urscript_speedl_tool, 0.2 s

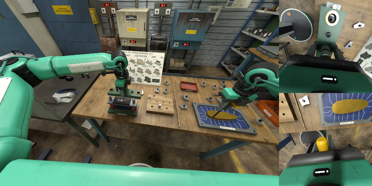R 430 399 277, 0 100 0, 100 0 -7, 19. L -92 411 402, 0 100 -1, 15 1 99, 56. Base. Head 3 46. Camera 617, 0 72 69, 100 0 0

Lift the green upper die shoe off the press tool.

speedl(in_tool([-0.002, 0.007, 0.002, 0.00, 0.00, 0.00]), a=5) # right
rq_move(229) # right
speedl(in_tool([-0.237, -0.054, 0.005, 0.00, 0.00, 0.00]), a=5) # left
rq_move(149) # left
set_base([0.000, 0.000, 0.00])
set_head([0.00, 0.00])
